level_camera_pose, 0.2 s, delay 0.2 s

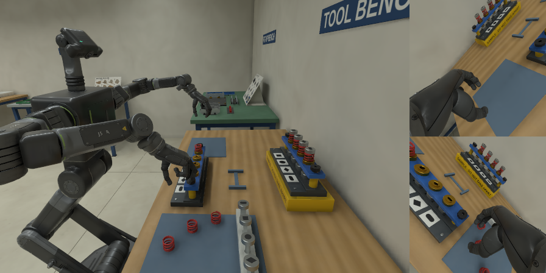R -98 384 637, 1 100 0, 97 -1 22, 45, tips 15 17 124, 24 76 125, 6 77 125, -10 40 66, -21 39 60. L -32 338 1278, 0 100 0, -93 1 37, 50, tips 15 -14 124, 24 -80 125, 6 -80 125, -10 -40 66, -21 -39 60. Base. Camera 1359, -1 35 94, 100 4 0
R475596409501600500597499522045t500500500i500500500m500500500r500500500l500500500 L492584569500600500407501537050t500500500i500500500m500500500r500500500l500500500 B500500500

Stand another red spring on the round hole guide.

R471599384500600500597500522045t500501500i500499500 L492584569501600500407501537050
